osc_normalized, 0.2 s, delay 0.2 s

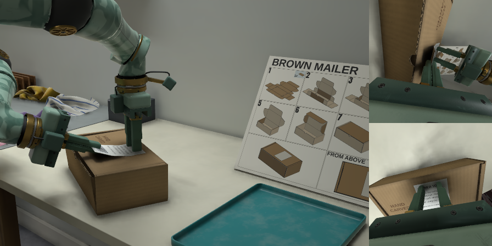R 561 -20 876, 1 0 -100, -5 -100 0, 28. L 470 -17 881, 93 -4 -37, 37 -1 93, 0. Base. Camera 220 -890 1196, 46 84 -28, 88 -47 0

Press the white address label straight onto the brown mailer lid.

[0.000, 0.000, 0.000, 0.000, 0.000, 0.000, 0.48, -0.001, 0.002, -0.003, 0.000, 0.000, 0.000, 1.00, 0.000, 0.000, 0.000]
